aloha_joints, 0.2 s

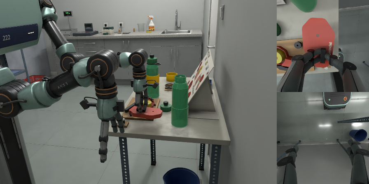R joints 27 0 88 0 -115 -90, 544 -238 163, 0 0 -100, 0 100 0, 126, tips 0 -75 146, 12 74 147, -12 74 147. L joints 27 -12 73 -12 -100 84, 559 144 95, 0 0 -100, -17 -99 -1, 8, tips 0 13 145, 12 -12 147, -12 -12 146. Torso joints 835. Base. Camera 755 -786 536, -20 91 -36, 98 20 -5
[0.476, -0.217, 1.278, -0.201, -1.754, 1.461, 0.06, 0.000, 0.013, 0.145, 0.012, -0.012, 0.147, -0.012, -0.012, 0.146, 0.473, -0.001, 1.535, -0.002, -2.007, -1.571, 1.00, 0.000, -0.075, 0.146, 0.012, 0.074, 0.147, -0.012, 0.074, 0.147, 0.835, 0.000, 0.000, 0.000]

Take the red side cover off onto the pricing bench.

[0.474, -0.217, 1.275, -0.202, -1.748, 1.462, 0.00, 0.000, -0.010, 0.133, 0.012, 0.009, 0.137, -0.012, 0.006, 0.138, 0.473, -0.001, 1.535, -0.002, -2.007, -1.571, 1.00, 0.000, -0.075, 0.146, 0.012, 0.074, 0.147, -0.012, 0.074, 0.147, 0.835, 0.000, 0.000, 0.000]
